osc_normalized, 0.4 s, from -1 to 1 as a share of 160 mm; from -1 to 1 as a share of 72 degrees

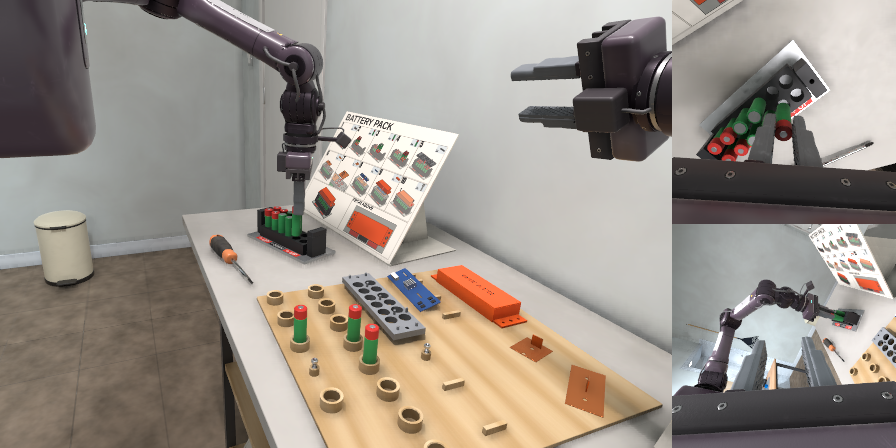R 544 -199 368, 0 100 -9, 43 -8 -90, 36. L 512 285 102, 0 0 -100, -50 -87 0, 17. Base. Camera 118 -520 389, 49 81 -34, 86 -50 5

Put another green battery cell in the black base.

[0.000, 0.000, 0.000, 0.000, 0.000, 0.000, 0.35, 0.004, -0.001, -0.046, 0.000, 0.000, 0.000, 1.00, 0.000, 0.000, 0.000]
